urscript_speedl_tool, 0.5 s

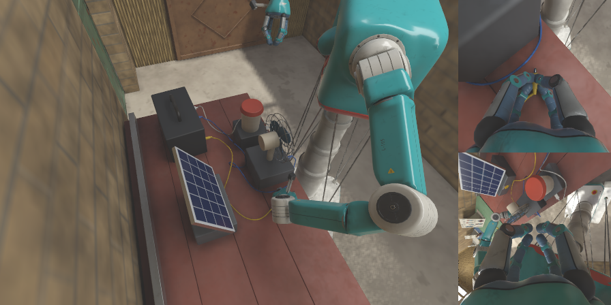R 146 461 814, -12 84 -53, 91 31 29, 13, tips 0 -14 123, 13 0 123, 0 13 123, -14 0 123. L 196 831 413, 22 79 57, 86 -44 27, 6, tips 0 6 122, 7 0 124, 0 -13 121, -15 0 122. Base. Camera 848, -1 80 60, 100 1 0

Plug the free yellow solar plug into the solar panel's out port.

speedl(in_tool([0.000, 0.000, 0.000, 0.00, 0.00, 0.00]), a=5) # right
rq_move(228) # right
set_thumb([0.000, 0.000, 0.000]) # right
set_index([0.000, 0.000, 0.000]) # right
set_middle([0.000, 0.000, 0.000]) # right
set_ring([0.000, 0.000, 0.000]) # right
speedl(in_tool([0.014, 0.014, -0.026, 0.00, 0.00, 0.00]), a=5) # left
rq_move(255) # left
set_thumb([0.000, -0.005, -0.004]) # left
set_index([-0.009, 0.000, -0.005]) # left
set_middle([-0.001, 0.007, -0.004]) # left
set_ring([0.007, 0.002, -0.004]) # left
set_base([0.000, 0.000, 0.000])
